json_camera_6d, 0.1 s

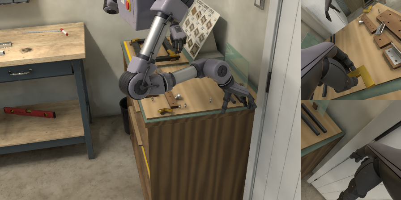R 349 34 1396, 6 90 42, 92 -22 33, 96, tips 15 -12 123, 26 105 124, 5 106 125, -16 106 122, -40 102 103. L 143 -276 1907, 4 86 51, -36 -46 81, 12, tips 15 -33 124, 22 -60 126, 5 -60 125, -12 -43 56, -28 -40 51. Base. Camera 843, -4 -86 -51
{"right": {"position": [0.349, 0.034, 1.396], "rotation": [-0.390, -0.366, 0.845, 0.918, -0.218, 0.330], "gripper": 0.096, "thumb": [0.015, -0.012, 0.123], "index": [0.026, 0.105, 0.124], "middle": [0.005, 0.106, 0.125], "ring": [-0.016, 0.106, 0.122], "little": [-0.040, 0.102, 0.103]}, "left": {"position": [0.143, -0.276, 1.907], "rotation": [-0.933, 0.214, -0.291, -0.359, -0.462, 0.811], "gripper": 0.012, "thumb": [0.015, -0.033, 0.124], "index": [0.022, -0.060, 0.126], "middle": [0.005, -0.060, 0.125], "ring": [-0.012, -0.043, 0.056], "little": [-0.028, -0.040, 0.051]}, "base": [0.000, 0.000, 0.000]}

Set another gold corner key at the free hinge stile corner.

{"right": {"position": [0.349, 0.034, 1.396], "rotation": [-0.390, -0.366, 0.845, 0.919, -0.218, 0.330], "gripper": 0.096, "thumb": [0.015, -0.012, 0.123], "index": [0.026, 0.105, 0.124], "middle": [0.005, 0.106, 0.125], "ring": [-0.016, 0.106, 0.122], "little": [-0.040, 0.102, 0.103]}, "left": {"position": [0.150, -0.283, 1.915], "rotation": [-0.912, 0.237, -0.333, -0.407, -0.451, 0.794], "gripper": 0.000, "thumb": [0.018, -0.054, 0.116], "index": [0.021, -0.048, 0.121], "middle": [0.005, -0.050, 0.120], "ring": [-0.012, -0.043, 0.055], "little": [-0.028, -0.040, 0.051]}, "base": [0.000, 0.000, 0.000]}
